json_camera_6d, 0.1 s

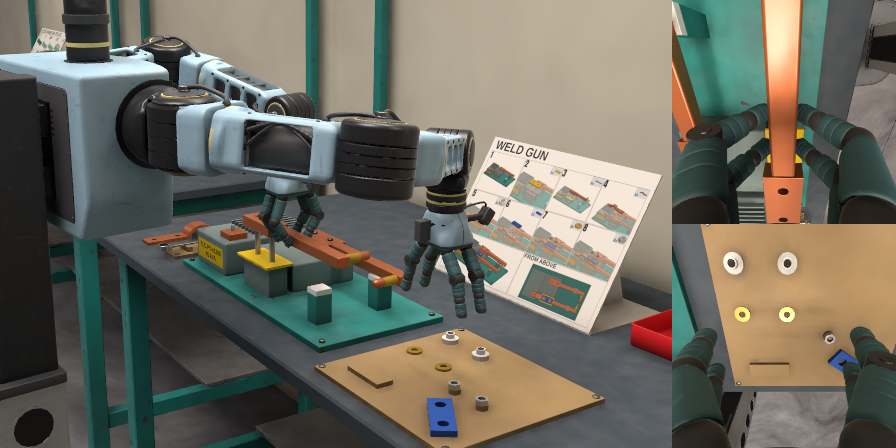R 162 106 1426, -1 96 28, 54 24 -80, 112, tips 19 -66 131, 19 66 131, -19 66 131, -19 -67 131. L -80 21 1675, 0 96 29, -85 15 -51, 17, tips 19 16 130, 19 -18 131, -19 -17 131, -19 16 131. Base. Camera 611, 1 -96 -27
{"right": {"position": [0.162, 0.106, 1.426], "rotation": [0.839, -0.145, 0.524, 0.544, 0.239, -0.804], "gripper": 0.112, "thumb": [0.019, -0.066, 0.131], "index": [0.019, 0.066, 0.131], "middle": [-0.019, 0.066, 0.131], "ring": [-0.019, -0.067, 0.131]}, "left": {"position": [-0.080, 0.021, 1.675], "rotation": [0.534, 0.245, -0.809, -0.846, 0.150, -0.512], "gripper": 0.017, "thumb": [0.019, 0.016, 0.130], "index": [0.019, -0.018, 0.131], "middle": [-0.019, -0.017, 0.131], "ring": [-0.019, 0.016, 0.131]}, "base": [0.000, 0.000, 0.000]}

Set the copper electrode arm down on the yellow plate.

{"right": {"position": [0.161, 0.105, 1.426], "rotation": [0.839, -0.146, 0.524, 0.544, 0.237, -0.805], "gripper": 0.112, "thumb": [0.019, -0.066, 0.131], "index": [0.019, 0.066, 0.131], "middle": [-0.019, 0.066, 0.131], "ring": [-0.019, -0.067, 0.130]}, "left": {"position": [-0.081, 0.027, 1.677], "rotation": [0.534, 0.248, -0.808, -0.846, 0.159, -0.510], "gripper": 0.003, "thumb": [0.019, -0.007, 0.120], "index": [0.019, 0.014, 0.113], "middle": [-0.019, 0.015, 0.112], "ring": [-0.019, -0.016, 0.113]}, "base": [0.000, 0.000, 0.000]}
